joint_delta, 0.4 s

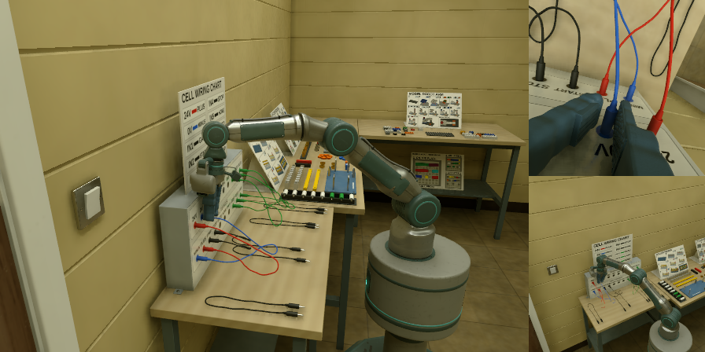R joints -31 44 48 8 81 23, 630 403 201, 4 18 -98, -14 98 17, 18. Torso joints 28. Base. Camera 124 1365 716, 31 -89 -34, -95 -32 0

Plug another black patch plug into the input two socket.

R498421609536499292504 B500500500
